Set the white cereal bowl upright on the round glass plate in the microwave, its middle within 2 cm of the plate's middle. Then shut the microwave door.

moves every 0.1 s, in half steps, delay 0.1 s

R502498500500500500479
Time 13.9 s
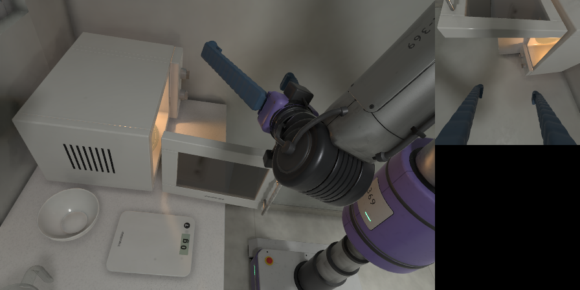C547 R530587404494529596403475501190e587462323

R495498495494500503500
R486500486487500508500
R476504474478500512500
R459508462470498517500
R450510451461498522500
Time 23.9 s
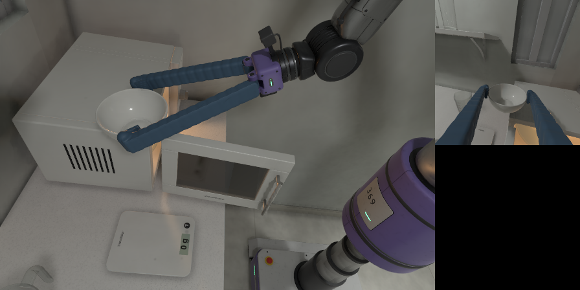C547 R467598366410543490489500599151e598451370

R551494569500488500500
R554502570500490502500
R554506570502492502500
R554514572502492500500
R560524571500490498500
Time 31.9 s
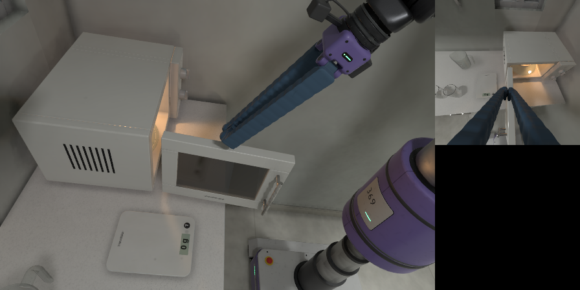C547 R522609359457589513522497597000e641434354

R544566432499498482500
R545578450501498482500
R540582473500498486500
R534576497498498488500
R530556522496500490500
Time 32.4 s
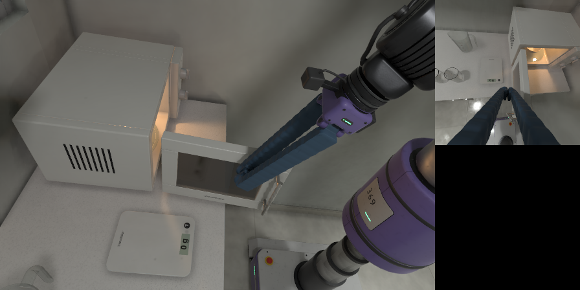C547 R533628346470594516522490597000e626438345

R524536535
R518516536495498497500
R513502530495498497500
R508496527
R508498525500500498500
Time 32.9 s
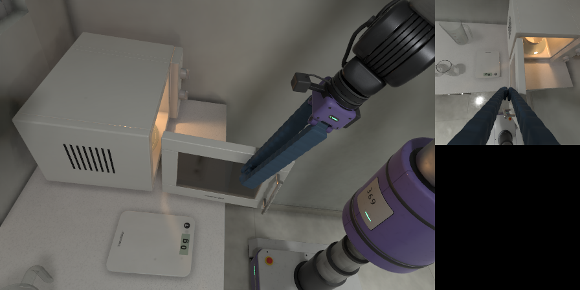C547 R538635355474596512520493598000e619440350

R506496523498500498500
R504496526498500498500
R504496528500500498500
R506496527500500498500
R505494532500500498500
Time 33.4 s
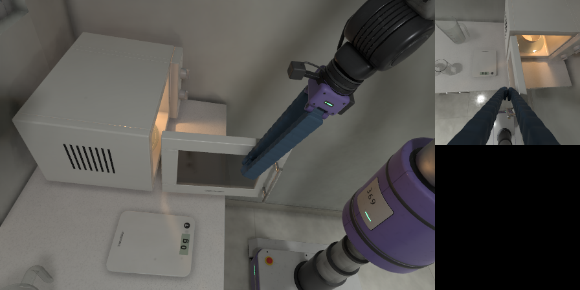C547 R539636362476596510520495598000e620440354

R504494538498500498500
R501496544
R499496555500500498500
R495496570
R489494581500500500500
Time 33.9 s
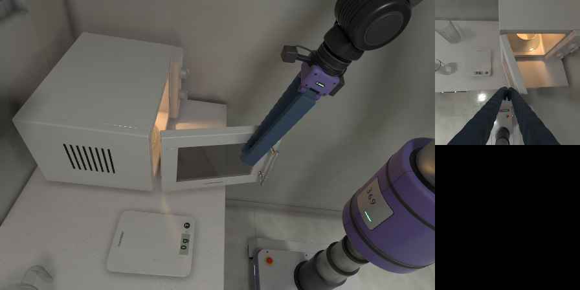C547 R539636376477597507519497598000e619440362

R482494588
R474494591504500501500
R466496589507500503500
R457496586507502505500
R448496583509502505500
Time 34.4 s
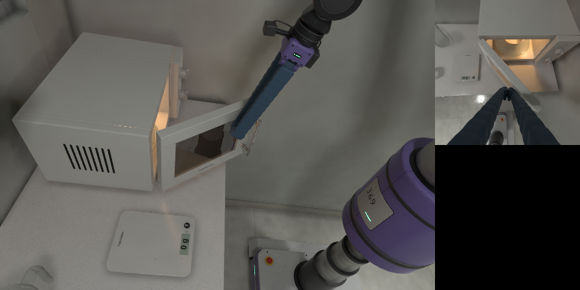C547 R530635400475597507520498598000e614443374

R444496578509502505500
R434496569507502507500
R431496564508502509500
R430496556508500509500
R430496546505500507500
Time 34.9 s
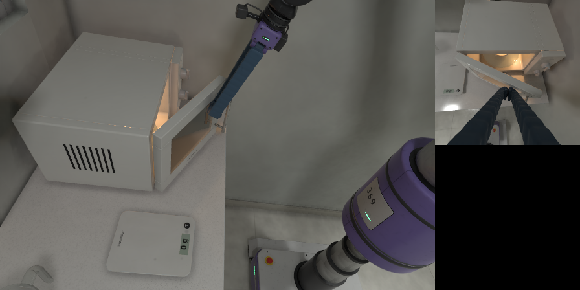C547 R511635418471595511521495598000e604449382

R437496534505502507500
R444496527503502508500
R454496515503500508500
R460496515
R463496510501500506500
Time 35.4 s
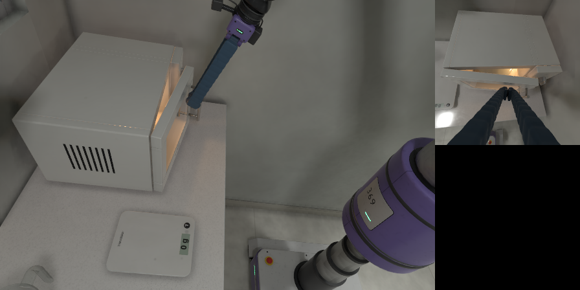C547 R497635424467594513521494597000e598454385

R466496505
R472494504499500504500
R478496501499498504500
R488496502
hold
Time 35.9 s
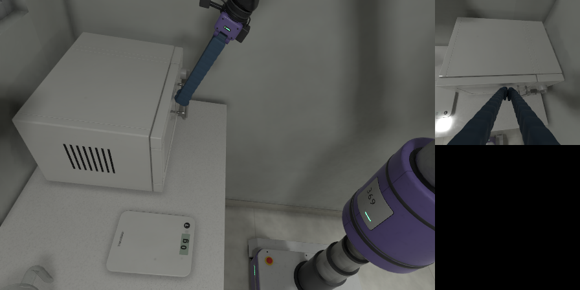C547 R489635426465593512521495598000e593457386

hold
hold
R520482499
R542466497500500500540
R566448496500500500540
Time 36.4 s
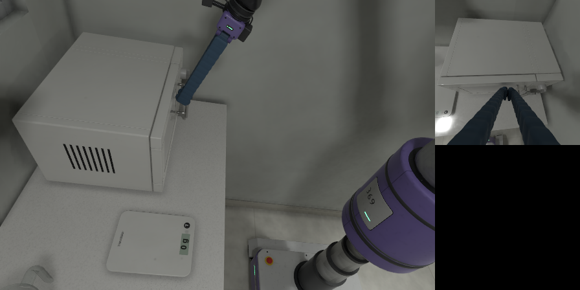C547 R493632426464593512521495598005e598454385

R576440496500500500540
R573446499500500500540
R562452498500500498540
R546464499499500496540
R532474499499502496540
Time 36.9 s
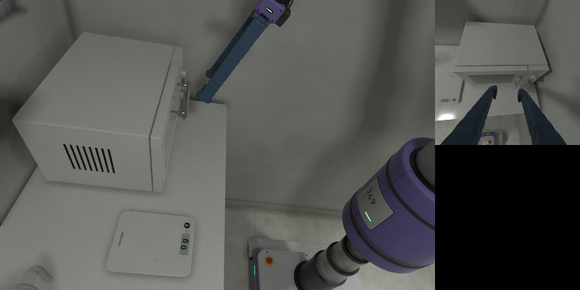C547 R511619425463592513521495598100e617443380

R516486499500502498540
R506494501500500498540
R500496502500500498540
R500498500500500498534
hold
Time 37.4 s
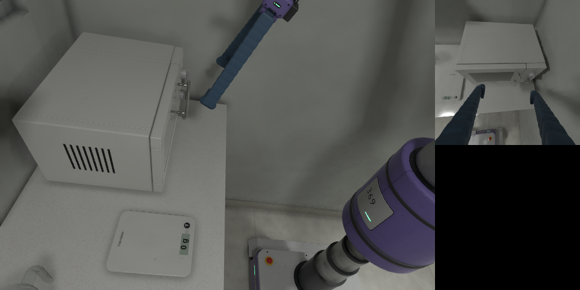C547 R512618425464592513521495598186e619442380

hold
hold
hold
hold
hold
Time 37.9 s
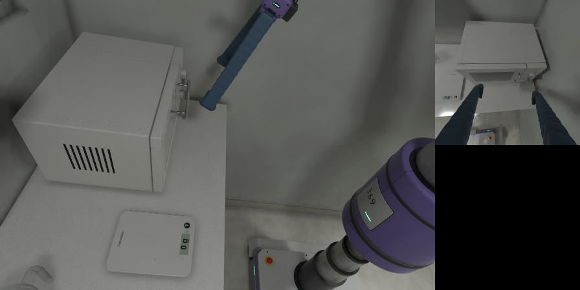C547 R512618425464593513521495598190e619442380

hold
hold
hold
hold
hold
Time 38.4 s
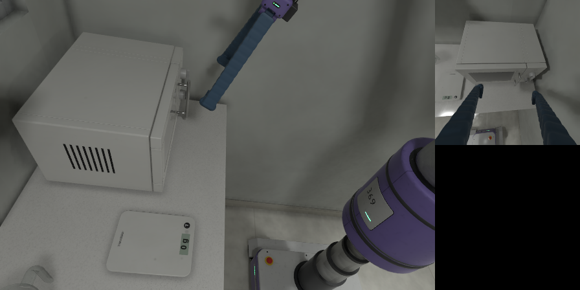C547 R512618425464593513521495598190e619442380

done
